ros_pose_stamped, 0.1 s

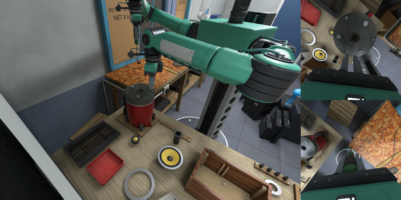R 499 -296 401, 0 0 -100, -26 -97 1, 29. L 564 34 267, -1 0 -100, -64 -77 0, 15. Base. Camera 837 516 602, -39 -69 -61, -88 46 4
right_pose: {position: {x: 0.4994, y: -0.2962, z: 0.4011}, orientation: {x: 0.992, y: -0.129, z: -0.001, w: 0.002}}
right_gripper: {position: 0.0290}
left_pose: {position: {x: 0.5640, y: 0.0337, z: 0.2666}, orientation: {x: 0.940, y: -0.340, z: -0.003, w: 0.001}}
left_gripper: {position: 0.0149}
base: {forward: 0.0000, left: 0.0000, turn_left: 0.000}

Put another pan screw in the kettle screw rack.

right_pose: {position: {x: 0.4991, y: -0.2962, z: 0.4015}, orientation: {x: 0.992, y: -0.129, z: -0.001, w: 0.002}}
right_gripper: {position: 0.0000}
left_pose: {position: {x: 0.6092, y: 0.0111, z: 0.2649}, orientation: {x: 0.940, y: -0.340, z: 0.000, w: 0.000}}
